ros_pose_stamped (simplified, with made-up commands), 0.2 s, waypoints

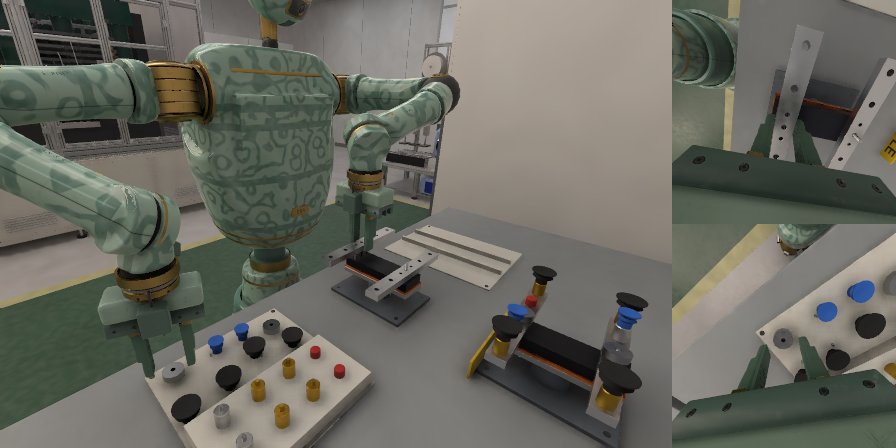R 353 -414 41, 1 0 -100, 38 93 0, 41. L 379 -28 105, 0 1 -100, 100 0 0, 26. Base. Camera 754 -508 393, -63 67 -38, 72 69 2
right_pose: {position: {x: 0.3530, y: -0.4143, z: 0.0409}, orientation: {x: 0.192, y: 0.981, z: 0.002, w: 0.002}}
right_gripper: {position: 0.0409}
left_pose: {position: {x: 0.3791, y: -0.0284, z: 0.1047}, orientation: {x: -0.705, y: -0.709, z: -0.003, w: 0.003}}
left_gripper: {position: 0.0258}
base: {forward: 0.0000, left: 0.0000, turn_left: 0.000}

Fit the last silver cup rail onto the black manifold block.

right_pose: {position: {x: 0.3530, y: -0.4141, z: 0.0410}, orientation: {x: 0.192, y: 0.981, z: 0.002, w: 0.002}}
left_pose: {position: {x: 0.3795, y: -0.0286, z: 0.0923}, orientation: {x: -0.705, y: -0.709, z: -0.003, w: 0.002}}
left_gripper: {position: 0.0000}
base: {forward: -0.0001, left: 0.0000, turn_left: 0.000}
